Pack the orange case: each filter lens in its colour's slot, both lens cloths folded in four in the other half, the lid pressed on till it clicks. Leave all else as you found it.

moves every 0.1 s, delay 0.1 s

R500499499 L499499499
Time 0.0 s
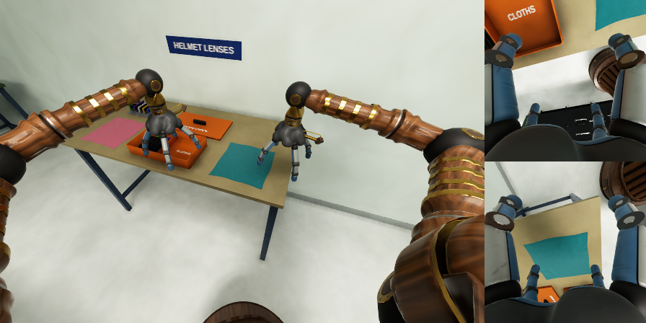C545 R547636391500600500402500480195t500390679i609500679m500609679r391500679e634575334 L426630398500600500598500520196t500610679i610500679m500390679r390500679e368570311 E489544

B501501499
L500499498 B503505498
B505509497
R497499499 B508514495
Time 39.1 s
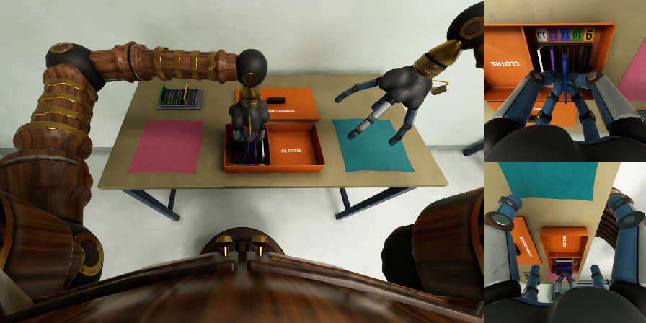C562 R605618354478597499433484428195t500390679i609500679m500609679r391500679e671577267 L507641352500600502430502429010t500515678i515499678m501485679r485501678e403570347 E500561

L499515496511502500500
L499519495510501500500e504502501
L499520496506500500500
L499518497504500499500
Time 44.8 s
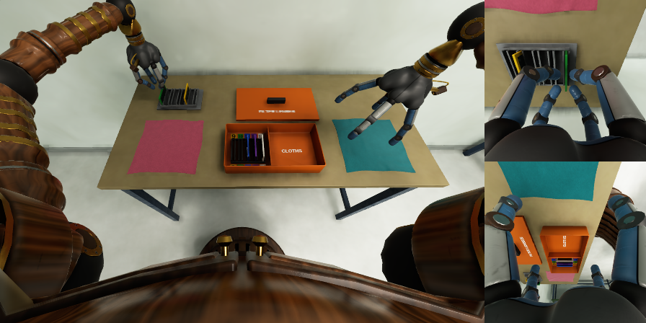C562 R606618354478597499433484428195t500390679i609500679m500609679r391500679e672577267 L402643429501600499431500428032t500525679i526500679m500474679r474500679e371567329 E500561

hold
hold
hold
hold
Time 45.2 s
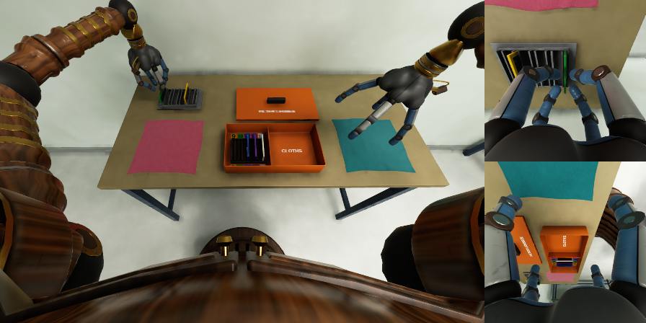C562 R606618354478597500433484428195t500390679i609500679m500609679r391500679e672577267 L402645429500600500431500428032t500525679i526500679m500474679r474500679e371569329 E500561

L500509499
L501518499
L501521499
L500519500
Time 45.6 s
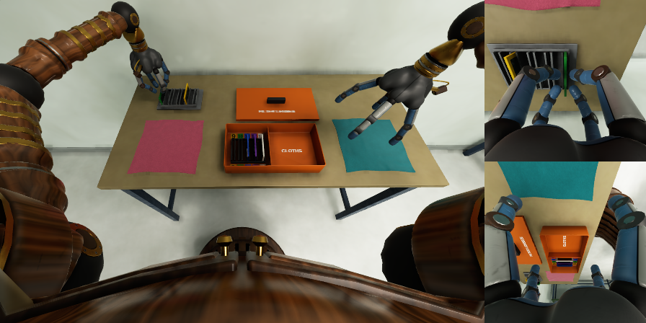C562 R606618354478597499433484428195t500390679i609500679m500609679r391500679e672577267 L402649429500600500431500428032t500525679i526500679m500474679r474500679e372571329 E500561

L499511499
hold
hold
Lt500497500i498500500m500503500r502500500
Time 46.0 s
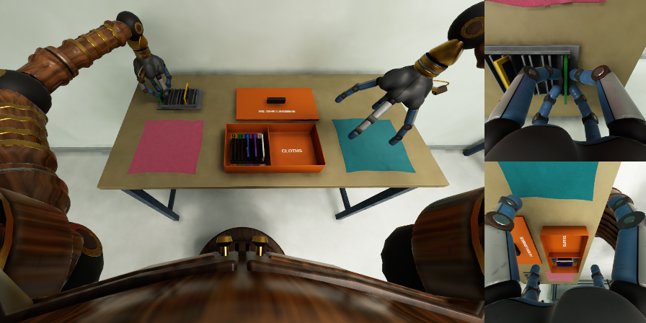C562 R606618354478597499433484428195t500390679i609500679m500609679r391500679e672577267 L402655429500600500431500428032t500525679i526500679m500474679r474500679e372574329 E500561

Lt500491500i492500500m500508500r508500500
Lt500487500i489500500m500512500r512500500
Lt500494500i488500500m500511500r512500500
Lt500495500i494500500m500506500r506500500
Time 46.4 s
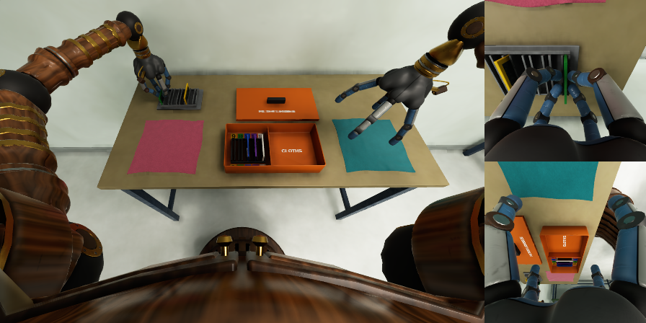C562 R606618354478597499433484428195t500390679i609500679m500609679r391500679e672577267 L402655429500600500431500428015t500516680i519500679m500482679r482500679e372574329 E500561

Lt500497498i498500498m500503498r502500498
Lt500493497i495501496m499506496r505500496
Lt500491495i490501494m499511493r510500494
L500497499t500491495i489502494m499512493r510499494
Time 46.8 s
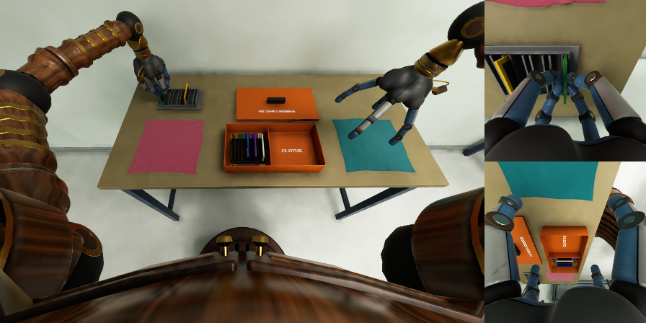C562 R606618354478597499433484428195t500390679i609500679m500609679r391500679e672577267 L402655429500600500431500428011t500514679i516499679m501484679r485500678e372574329 E500561

L500486499e503492503
L500474499r507498496e502485503
L500468499m498511494e501483501
L500469498
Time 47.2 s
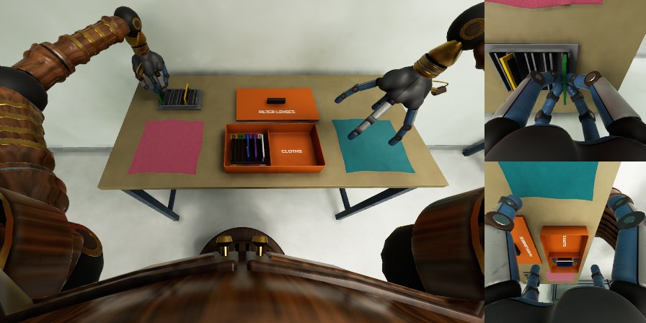C562 R606618354478597499433484428195t500390679i609500679m500609679r391500679e672577267 L402650429500600500431500428008t500513679i515499678m501485678r487501677e372571329 E500561

L499480499
L499493499i490504494
hold
hold
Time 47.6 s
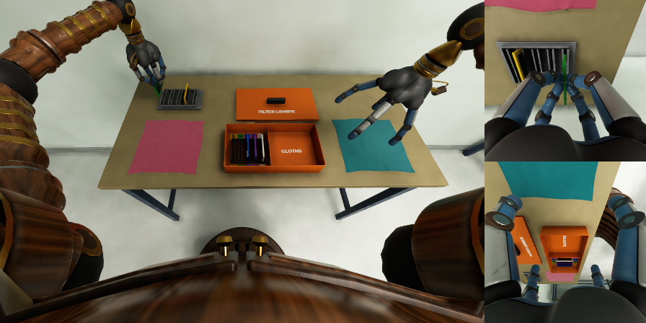C562 R606618354478597499433484428195t500390679i609500679m500609679r391500679e672577267 L402641429500600500431500428008t500513679i515499678m501485678r487501677e371567329 E500561

L507494492t500493496i491505495m497509495r506497497
L516488485t500494497i493505496m497507496r504497498
L525484478t500495497i494505497m497506497r503497499
L532484473i495505497m497505497r502497499e495492496
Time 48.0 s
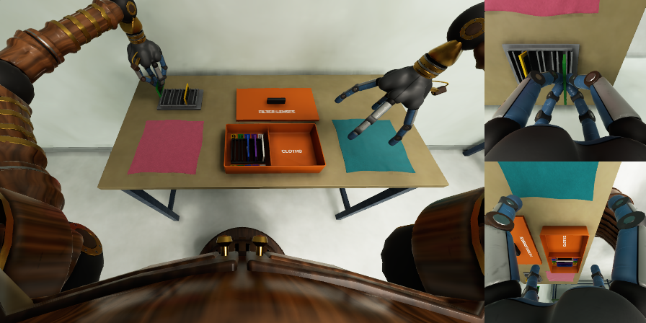C562 R606618354478597499433484428195t500390679i609500679m500609679r391500679e672577267 L406639426500600500431500428008t500513679i515499678m501485678r487501677e370566327 E500561

L536488469t500496498i496504498e495492496
L538492468500500499500m497504498r502497499e496497497
L539497468i497504498e498501499
L538499468r501497499e501501501
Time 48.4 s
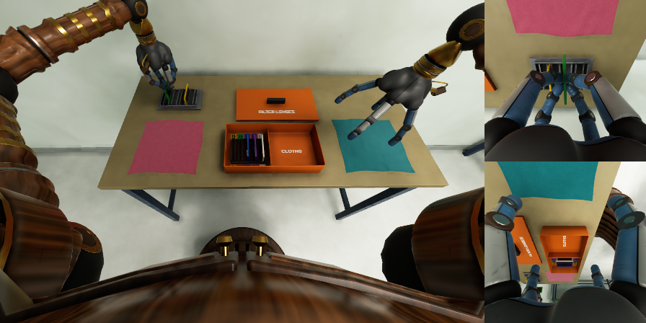C562 R606618354478597499433484428195t500390679i609500679m500609679r391500679e672577267 L424634412500600502431501428009t500514679i515499678m501485678r486501678e365563324 E500561

L538500467
L538500467
L539499467i497504499m497504498
L539499467500501500500e508500508
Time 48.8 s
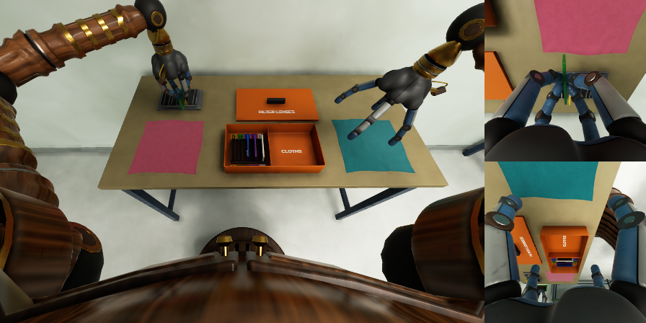C562 R606618354478597499433484428195t500390679i609500679m500609679r391500679e672577267 L439634400500600501431501428009t500514679i516499678m501485678r486501678e366563324 E500561

L539500468e510498509
L539500468e513500511
L538500468e514502512
L538499467e515502512
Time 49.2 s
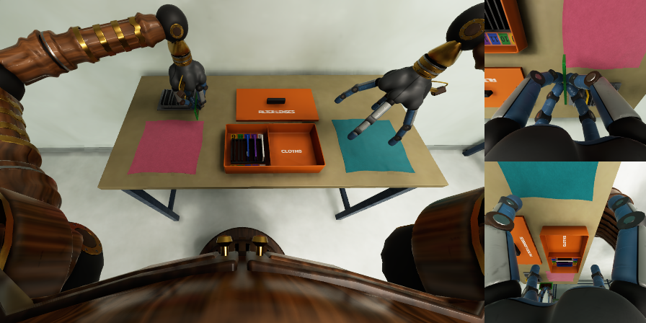C562 R606618354478597499433484428195t500390679i609500679m500609679r391500679e672577267 L456634386499600502430501428009t500514679i516499678m501485678r486501678e369563327 E500561

L538499467500500499500e517502513
L539499467e520502515
L538499468e523502516
L538500468e524502516
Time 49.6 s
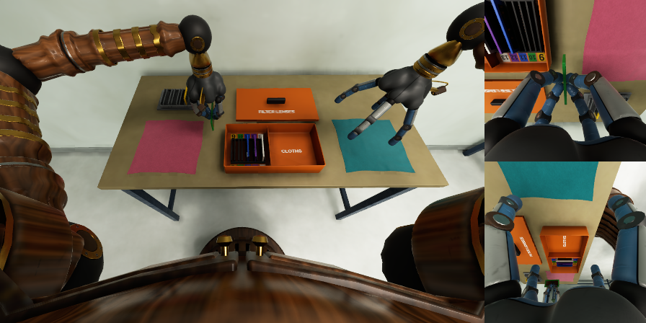C562 R606618354478597499433484428195t500390679i609500679m500609679r391500679e672577267 L476634371499600503430502428009t500514679i516499678m501485678r486501678e379563335 E500561

L538500467e527503517
L537500468e529502517
L533505472
L526510477
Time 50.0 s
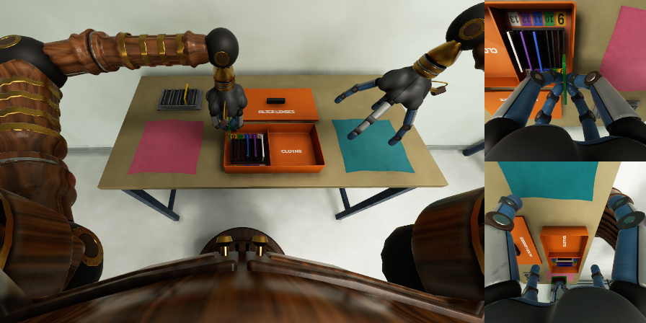C562 R606618354478597499433484428195t500390679i609500679m500609679r391500679e671577267 L491634359499600503430501428009t500514679i516499678m501485678r486501678e388563341 E500561

L515515485
L506517493
L501511497
hold
